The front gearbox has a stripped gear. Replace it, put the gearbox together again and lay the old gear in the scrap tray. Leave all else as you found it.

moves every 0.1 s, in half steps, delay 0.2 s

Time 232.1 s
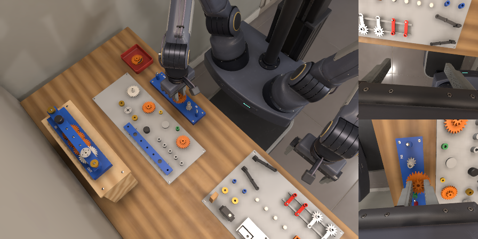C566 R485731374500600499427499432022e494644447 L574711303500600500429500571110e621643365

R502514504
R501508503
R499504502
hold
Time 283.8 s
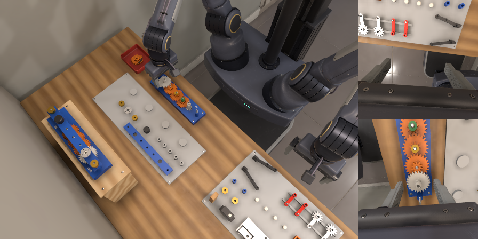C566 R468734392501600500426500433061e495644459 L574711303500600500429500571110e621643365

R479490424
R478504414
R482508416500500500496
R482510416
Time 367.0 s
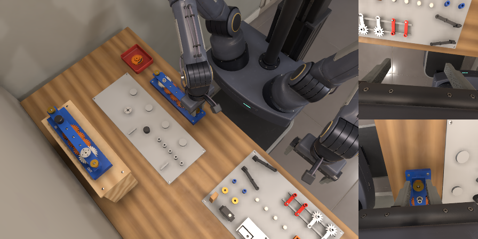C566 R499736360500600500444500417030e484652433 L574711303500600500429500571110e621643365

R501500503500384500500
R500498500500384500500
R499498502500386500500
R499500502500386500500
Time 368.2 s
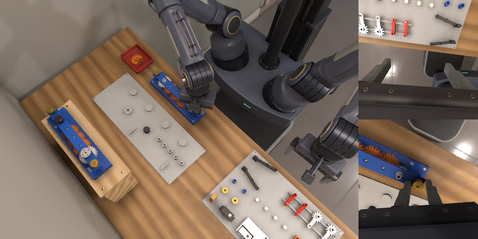C566 R499736361500600501595501470030e471662432 L574711303500600500429500571110e621643365

hold
hold
hold
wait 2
R501498503500524500500
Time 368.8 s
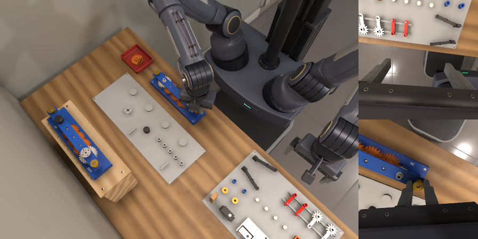C566 R499736361500600501595501470021e471662432 L574711303500600500429500571110e621643365

R501498503500568500500
R501498503500602500500
R501498503500616500500
R501498503500616500500
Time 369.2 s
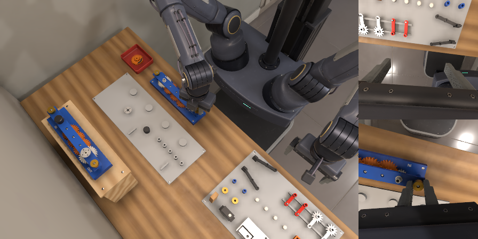C566 R499736361500600501575501434021e474659432 L574711303500600500429500571110e621643365

R501498503500616500500
R501498503500616500500
R501500503499614502500
R502500501499614502500
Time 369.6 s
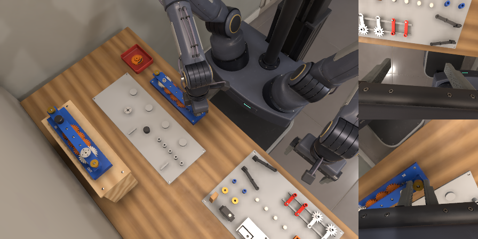C566 R499736361501600500501500400021e480654433 L574711303500600500429500571110e621643365

R502500501500614500500e520488498
R502498501500618500500
R502498501500614500500
R502498501500614500500
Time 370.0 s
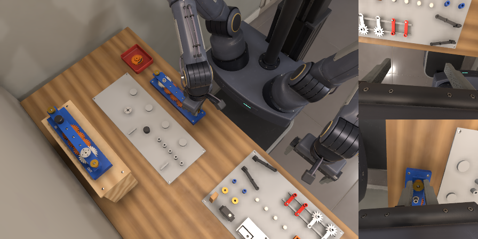C566 R499736361500600500427500432021e485651433 L574711303500600500429500571110e621643365

R501498503500614500500
R501498503500614500500
R501498503500618500500
R501498503500614500500
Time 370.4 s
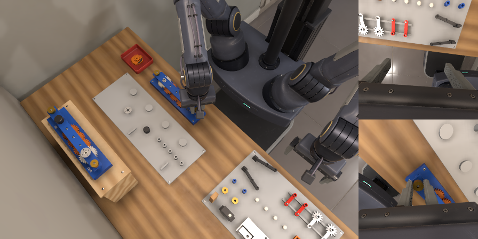C566 R499736361500600500400500508021e490648433 L574711303500600500429500571110e621643365

R500498500500616500500
R500498500500616500500
R500498500499616502500
R500498500499616502500
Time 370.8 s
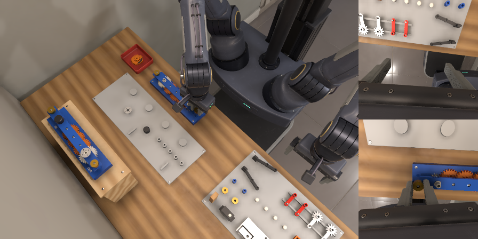C566 R499736361500600500446500584021e495646432 L574711303500600500429500571110e621643365

R502498501499616502500
R501498503500614500500e515496497
R501498503500614500500
R501498503500616500500
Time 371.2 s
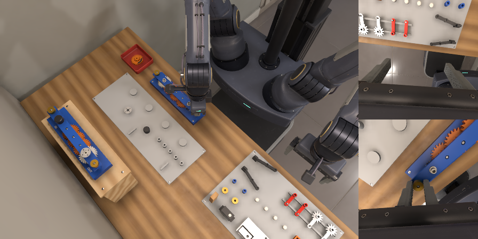C566 R499736361500600500516500599021e500645432 L574711303500600500429500571110e621643365

R502498501500614500500
R502498501500590500500
R502498501500546500500
hold
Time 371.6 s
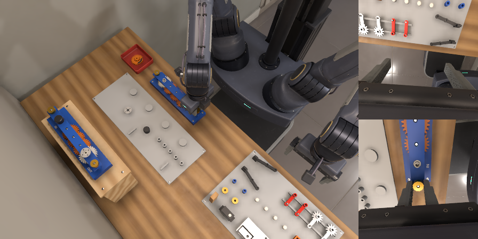C566 R499736361500600500580500560021e504644431 L574711303500600500429500571110e621643365

hold
R501498503500500500515
R501498503500500500509
hold
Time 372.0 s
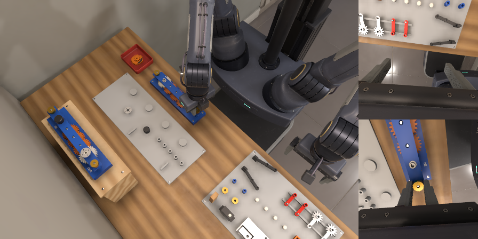C566 R499736361500600500584500554021e504644431 L574711303500600500429500571110e621643365

hold
R499500502500492500500
R499500502500452500500
R501498503500412500500
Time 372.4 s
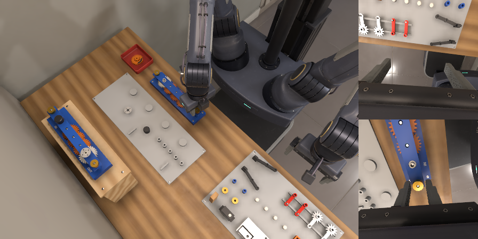C566 R499736361500600501583500556030e504644431 L574711303500600500429500571110e621643365

R501498503500390500500
R501500503500386500500
R501500503500384500500
R501498503500386500500
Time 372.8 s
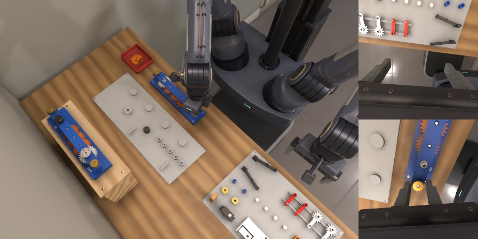C566 R499736361500600501525500597030e500645432 L574711303500600500429500571110e621643365

R499498502500384500500
R499498502500386500500
R501500503500386500500
R502500501501384498500
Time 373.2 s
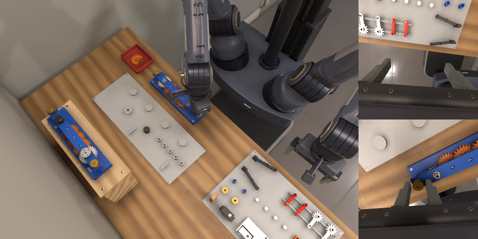C566 R498736361499600500446500584030e496646432 L574711303500600500429500571110e621643365

R502500501501384498500
R499498502500384500500e469514501
R501498503500386500500
R499500502500386500500
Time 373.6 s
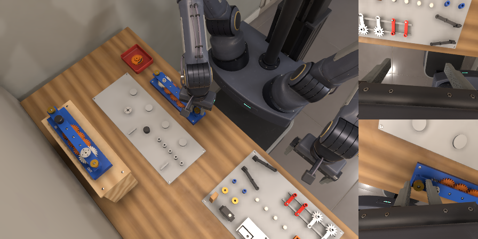C566 R499736360500600500401500517030e491648433 L574711303500600500429500571110e621643365

R500500500500386500500
R501500503500384500500
R501498503500384500500
R501498503500384500500
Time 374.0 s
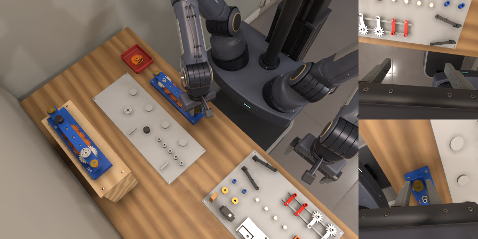C566 R499736360500600500421500439030e486651433 L574711303500600500429500571110e621643365

R501498503500384500500
R499500502500386500500
R501500503501384498500
R502500501501384498500
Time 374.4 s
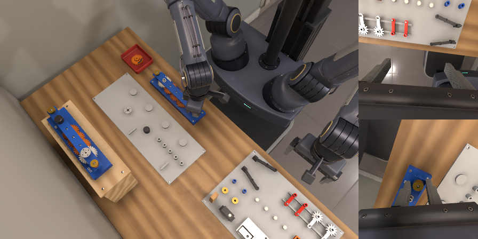C566 R499736361500600500502500400030e481654433 L574711303500600500429500571110e621643365

R501498503500384500500e467524497
R501498503498384499500
R499500502498384499500
R500500500500394500500
